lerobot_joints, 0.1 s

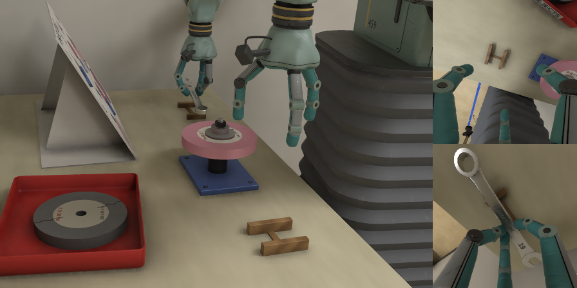R joints 96 68 -118 114 -121 82 -99, 402 -379 58, -1 0 -100, 54 -84 0, 9, tips 0 -6 145, 24 12 146, -5 3 145. L joints 108 49 -104 136 -111 98 25, 350 200 200, 0 0 -100, 87 -50 0, 120, tips 0 68 146, 59 -34 147, -59 -34 147. Torso joints 432. Base. Camera 590 954 493, -17 -90 -40, -99 16 6
{"right_j1.pos": 96.5, "right_j2.pos": 68.1, "right_j3.pos": -118.2, "right_j4.pos": 114.4, "right_j5.pos": -120.5, "right_j6.pos": 81.7, "right_j7.pos": -99.3, "right_grip.pos": 7, "right_thumb_x.pos": 0.0, "right_thumb_y.pos": -5.8, "right_thumb_z.pos": 145.1, "right_index_x.pos": 24.1, "right_index_y.pos": 12.2, "right_index_z.pos": 145.9, "right_middle_x.pos": -4.7, "right_middle_y.pos": 2.7, "right_middle_z.pos": 145.4, "left_j1.pos": 108.4, "left_j2.pos": 48.8, "left_j3.pos": -103.5, "left_j4.pos": 135.8, "left_j5.pos": -111.5, "left_j6.pos": 98.4, "left_j7.pos": 24.9, "left_grip.pos": 85, "left_thumb_x.pos": 0.0, "left_thumb_y.pos": 68.1, "left_thumb_z.pos": 146.2, "left_index_x.pos": 59.0, "left_index_y.pos": -34.0, "left_index_z.pos": 146.8, "left_middle_x.pos": -58.9, "left_middle_y.pos": -34.0, "left_middle_z.pos": 146.8, "t1.pos": 431.5, "forward.pos": 0.0, "left.pos": 0.0, "turn_left.pos": 0.0}

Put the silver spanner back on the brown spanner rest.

{"right_j1.pos": 96.2, "right_j2.pos": 67.8, "right_j3.pos": -118.7, "right_j4.pos": 114.4, "right_j5.pos": -121.2, "right_j6.pos": 80.9, "right_j7.pos": -102.1, "right_grip.pos": 11, "right_thumb_x.pos": 0.0, "right_thumb_y.pos": 14.8, "right_thumb_z.pos": 131.2, "right_index_x.pos": -5.2, "right_index_y.pos": -3.0, "right_index_z.pos": 128.2, "right_middle_x.pos": 22.2, "right_middle_y.pos": -13.1, "right_middle_z.pos": 121.5, "left_j1.pos": 108.4, "left_j2.pos": 48.9, "left_j3.pos": -103.5, "left_j4.pos": 135.9, "left_j5.pos": -111.5, "left_j6.pos": 98.4, "left_j7.pos": 24.9, "left_grip.pos": 85, "left_thumb_x.pos": 0.0, "left_thumb_y.pos": 68.5, "left_thumb_z.pos": 146.3, "left_index_x.pos": 59.4, "left_index_y.pos": -34.2, "left_index_z.pos": 146.9, "left_middle_x.pos": -58.3, "left_middle_y.pos": -34.3, "left_middle_z.pos": 146.5, "t1.pos": 431.6, "forward.pos": -0.1, "left.pos": 0.0, "turn_left.pos": 0.0}
